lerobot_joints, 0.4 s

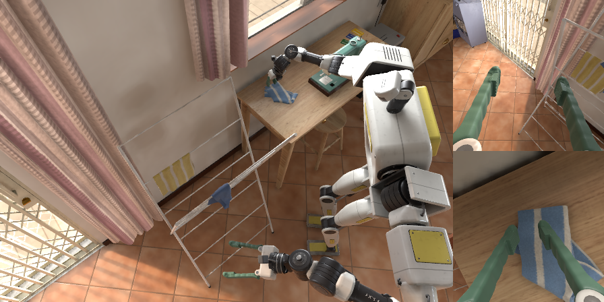R joints 28 47 8 71 -66 -56 111, 471 -714 834, 18 -28 -94, -85 -52 -1, 32. L joints 127 93 -104 122 -32 -21 102, 605 519 1266, 91 -8 -42, -9 -100 0, 90. Torso joints 537. Camera 554 773 2408, 8 -51 -85, -99 -10 -4
{"right_j1.pos": 27.9, "right_j2.pos": 46.6, "right_j3.pos": 7.7, "right_j4.pos": 71.3, "right_j5.pos": -65.6, "right_j6.pos": -56.4, "right_j7.pos": 110.5, "right_grip.pos": 26, "left_j1.pos": 127.0, "left_j2.pos": 93.0, "left_j3.pos": -103.5, "left_j4.pos": 121.8, "left_j5.pos": -32.1, "left_j6.pos": -20.9, "left_j7.pos": 102.1, "left_grip.pos": 72, "t1.pos": 537.4}

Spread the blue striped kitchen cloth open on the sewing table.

{"right_j1.pos": 32.2, "right_j2.pos": 46.0, "right_j3.pos": 6.7, "right_j4.pos": 65.7, "right_j5.pos": -64.6, "right_j6.pos": -57.1, "right_j7.pos": 108.0, "right_grip.pos": 26, "left_j1.pos": 126.9, "left_j2.pos": 93.0, "left_j3.pos": -103.6, "left_j4.pos": 121.8, "left_j5.pos": -31.9, "left_j6.pos": -20.8, "left_j7.pos": 102.1, "left_grip.pos": 72, "t1.pos": 537.5}
